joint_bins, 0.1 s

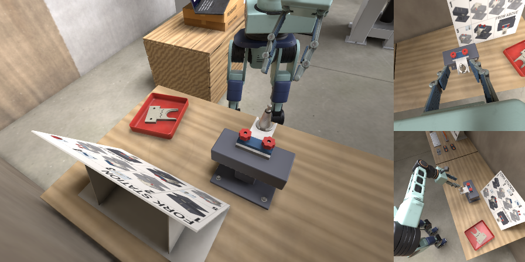R joints 63 59 95 123 80 -75 -90, 568 -46 303, 57 -24 -79, -38 -92 0, 60. Torso joints 437. Camera 1001 -170 579, -63 -13 -76, -13 99 -7

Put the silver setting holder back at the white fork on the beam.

done
